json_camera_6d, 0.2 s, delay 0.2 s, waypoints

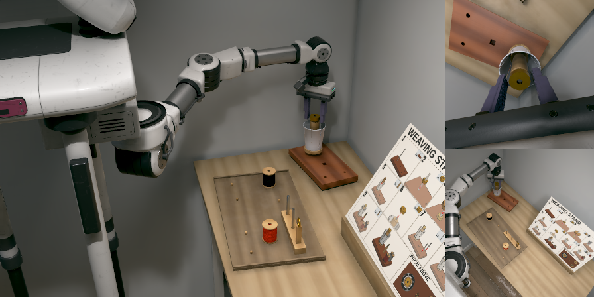R 291 -101 1833, 4 86 51, -85 -25 47, 41. Base. Camera 1857, -4 -86 -51
{"arm": {"position": [0.291, -0.101, 1.833], "rotation": [-0.532, 0.449, -0.718, -0.846, -0.245, 0.473], "gripper": 0.041}, "base": [0.000, 0.000, 0.000]}

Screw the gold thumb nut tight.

{"arm": {"position": [0.291, -0.101, 1.832], "rotation": [-0.514, 0.455, -0.727, -0.857, -0.236, 0.458], "gripper": 0.035}, "base": [0.000, 0.000, 0.000]}
